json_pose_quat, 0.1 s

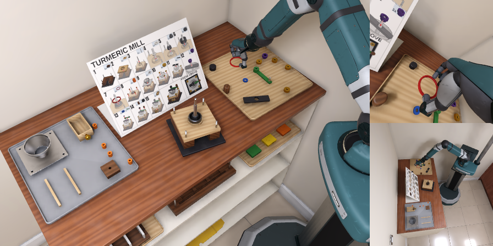R 286 -593 97, 1 0 -100, 32 -95 0, 31, tips 15 15 110, 16 79 111, 6 44 67. Base. Camera 516 454 1029, -1 -62 -78, -100 3 -1
{"arm": {"position": [0.286, -0.593, 0.097], "rotation": [0.002, 0.986, 0.164, 0.004], "gripper": 0.031, "thumb": [0.015, 0.015, 0.110], "index": [0.016, 0.079, 0.111], "middle": [0.006, 0.044, 0.067]}, "base": [0.000, 0.000, 0.000]}

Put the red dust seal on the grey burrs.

{"arm": {"position": [0.290, -0.579, 0.123], "rotation": [-0.002, 0.986, 0.164, 0.007], "gripper": 0.029, "thumb": [0.015, 0.016, 0.110], "index": [0.016, 0.077, 0.111], "middle": [0.006, 0.044, 0.066]}}
